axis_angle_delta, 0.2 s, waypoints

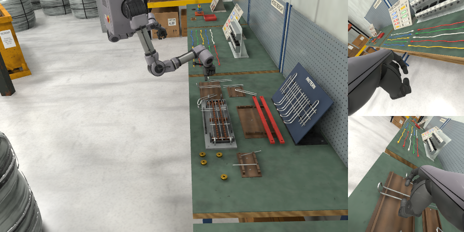R 467 -248 85, -1 1 -100, 61 79 0, 21, tips 15 21 109, 23 72 110, 5 43 74, -11 40 66, -27 38 59. L 420 440 193, 0 0 -100, -86 -50 0, 2, tips 15 -34 108, 22 -59 109, 5 -43 74, -11 -40 66, -27 -38 60. Base. Camera -425 -1900 955, 30 80 -52, 92 -40 -7

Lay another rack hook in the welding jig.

right position: 1.2 1.4 -1.4; rotation: -0.20 -0.23 0.95 2.6; gripper: 2.1; thumb: 0.0 0.0 0.0; index: 0.0 0.0 0.0; middle: 0.0 0.0 -0.1; ring: 0.0 0.0 -0.1; little: 0.0 0.0 0.0
left position: -0.1 -0.1 0.0; rotation: -0.97 0.14 -0.19 0.2; gripper: 0.2; thumb: 0.0 0.1 0.0; index: 0.0 0.0 0.0; middle: 0.0 0.0 0.0; ring: 0.0 0.0 0.0; little: 0.0 0.0 0.0
base: 0.0 0.0 0.0
